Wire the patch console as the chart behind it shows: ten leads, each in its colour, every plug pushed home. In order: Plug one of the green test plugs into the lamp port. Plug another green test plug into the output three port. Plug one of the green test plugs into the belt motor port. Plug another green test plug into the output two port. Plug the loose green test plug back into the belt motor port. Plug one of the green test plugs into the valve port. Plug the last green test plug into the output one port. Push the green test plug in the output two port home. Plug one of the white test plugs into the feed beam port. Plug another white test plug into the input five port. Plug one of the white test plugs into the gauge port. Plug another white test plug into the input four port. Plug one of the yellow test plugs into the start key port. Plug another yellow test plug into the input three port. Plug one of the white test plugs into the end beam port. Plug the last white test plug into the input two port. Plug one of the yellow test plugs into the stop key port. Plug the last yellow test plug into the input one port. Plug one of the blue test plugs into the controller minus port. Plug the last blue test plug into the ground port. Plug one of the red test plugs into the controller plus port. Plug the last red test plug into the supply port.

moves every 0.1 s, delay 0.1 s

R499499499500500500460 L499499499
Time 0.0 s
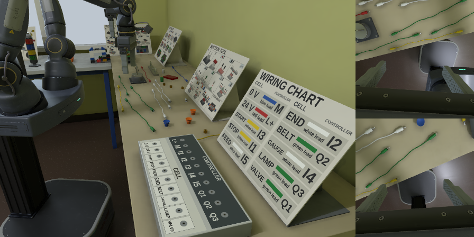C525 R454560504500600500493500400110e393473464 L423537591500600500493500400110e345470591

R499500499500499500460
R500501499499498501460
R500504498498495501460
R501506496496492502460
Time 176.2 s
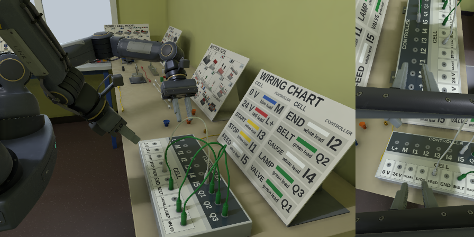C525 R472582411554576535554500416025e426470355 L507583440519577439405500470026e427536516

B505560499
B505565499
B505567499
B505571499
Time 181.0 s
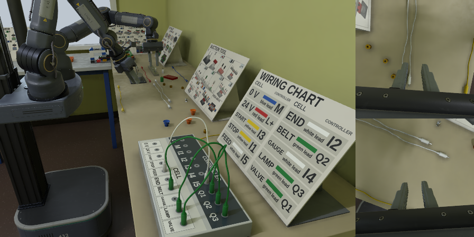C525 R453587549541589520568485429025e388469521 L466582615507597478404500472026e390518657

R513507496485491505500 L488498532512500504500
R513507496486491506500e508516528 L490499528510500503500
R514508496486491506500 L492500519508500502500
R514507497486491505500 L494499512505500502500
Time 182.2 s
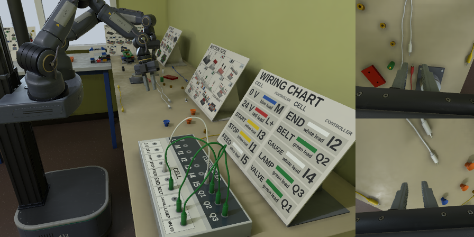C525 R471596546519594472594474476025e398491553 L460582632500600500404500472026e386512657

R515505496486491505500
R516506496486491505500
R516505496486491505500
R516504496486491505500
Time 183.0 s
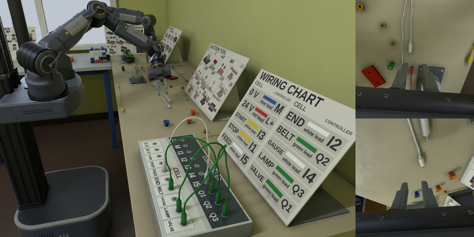C525 R485600543518577439598488514025e410515563 L460582632500600500404500472026e386512657

R514504497487492505500
R513503497489493504500
R509502497492494503500
R505500497495496502500
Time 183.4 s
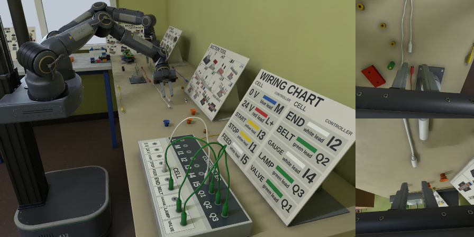C525 R491602543520568429597497525025e413523565 L460582632500600500404500472026e386512657

R502499498
hold
hold
hold
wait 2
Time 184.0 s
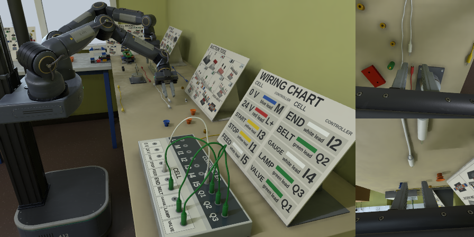C525 R492602543521565427596500528025e414525565 L460582632500600500404500472026e386512657

L500499498
hold
L499499498
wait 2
R498502499500500500503
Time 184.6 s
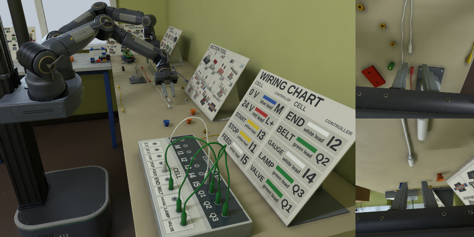C525 R492602543521565427596500528025e414525565 L460582632500600500404500472026e387512657

R498504499
R498508499
R498511499
R497516500500499499503
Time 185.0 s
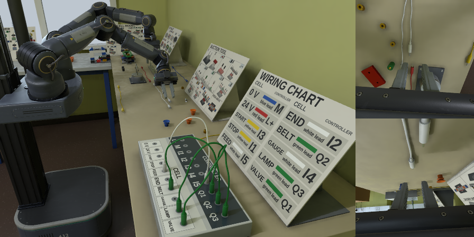C525 R492605543521565427596500528028e414527565 L460582632500600500404500472026e387512657

R498517500500499499495
R498516500
R499513499
R498510499500500500505
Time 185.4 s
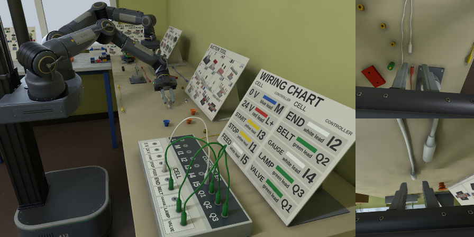C525 R491612543522564427596500529028e415531566 L460582632500600500404500472026e387512657

R499507499
R499504500
R499502499
hold
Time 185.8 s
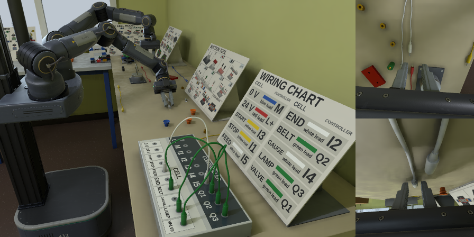C525 R491614543522564427596500529023e415533566 L460582632500600500404500472026e387512657

hold
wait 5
R500499498
hold
hold
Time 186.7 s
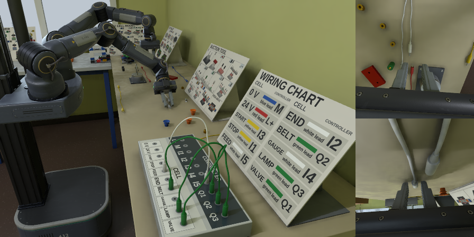C525 R491614543522564427596500529023e415533566 L460582632500600500404500472026e387512657

hold
R499500499500500500476
hold
hold
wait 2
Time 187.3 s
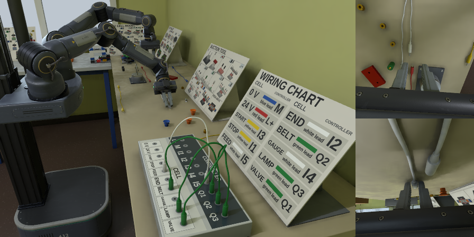C525 R491615543522564427596500529011e415533566 L460582632500600500404500472026e387512657

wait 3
R499497499
R499494499
R499490500501500500500e498496501
R499488500502501500500
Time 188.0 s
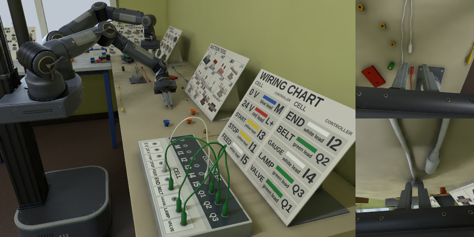C525 R491613543522564427596500529011e415532566 L460582632500600500404500472026e387512657

R499487501505501501500
R498489503509501502500
R497492504513501502500
R497495504515502503500
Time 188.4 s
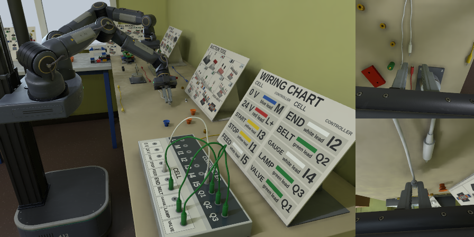C525 R490609544520571433596499528011e415524564 L460582632500600500404500472026e387512657

R497497505517502503500
R498497505517502503500
R497497506517502503500 L500500499501500500500
R497497506517502503500 L500501499503500501500
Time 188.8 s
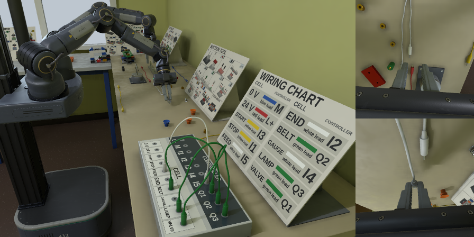C525 R489608547515586450597497525011e418513556 L460582632500600500404500472026e387512657

R497497505517502503500 L500504499506500502500
R497497505518501503500 L500506499509500502500
R497497506517501503500 L501508500511500503500e514504490
R497496507517502503500e509486476 L501509501512500503500
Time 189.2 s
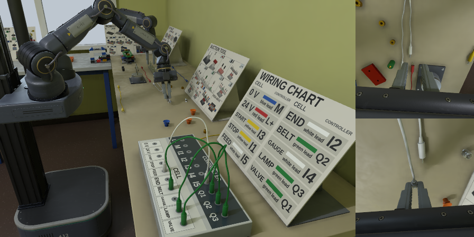C525 R489607549510596473598496522011e421504546 L460584632497600509404500472026e391512654

R497496507517502504500 L501510501513500504500
R497495506517502504500 L501509500513501504500
R498495505517502503500 L501510499513500504500
R498495506518502503500 L501511500514500503500
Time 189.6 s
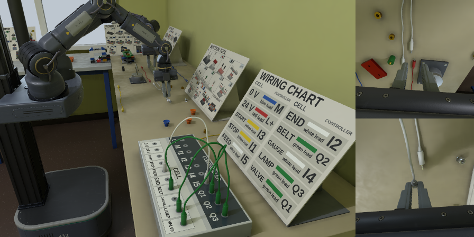C525 R488605552505600496598496518011e425499535 L461589633492596527404499472026e398514648

R497494507518502503500 L501510500514500503500
R497493508518502503500 L502510500513500503500
R497493508517502503500 L501510500513500504500
R497493507517502503500 L501510501513500504500
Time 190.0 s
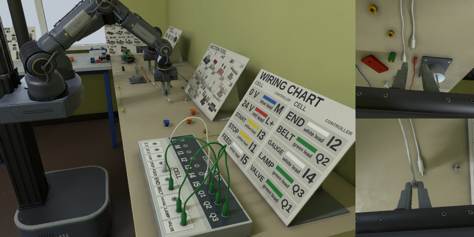C525 R487603556501598521599496514011e429496521 L462593633487589544404500472026e405516640

R497493507517502503500 L501509500513500504500
R497493506517501503500 L502509499513500503500
R497493507517501503500e509506474 L502509499513500503500e516516480
R498493506517502503500 L501509499513500504500
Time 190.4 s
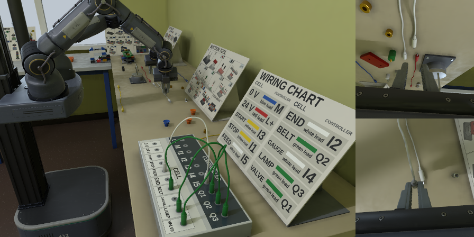C525 R486600559497590543599498511011e432497509 L463597633482578560404500472026e412521632

R498494506515502503500 L501507500512500503500
R498494505513501502500 L501506499510501503500
R498495504510501501500 L500505499507500502500
R498496502506501501500 L500503499504500501500
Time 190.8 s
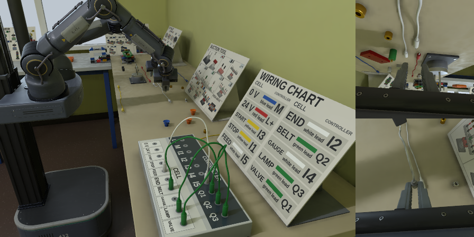C525 R486598561495579561600500509011e435499500 L464601633479567572404499472026e416526625

R499498501503500501500 L499501500502500500500
hold
hold
hold
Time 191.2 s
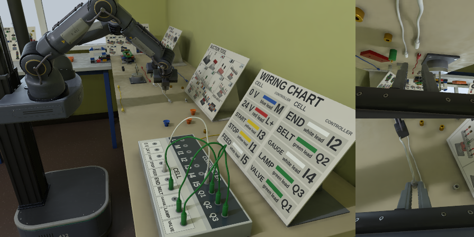C525 R485598561494577564600500508011e436500499 L464601633478564573404500472026e417527624

hold
hold
R498499501
L499499501
hold
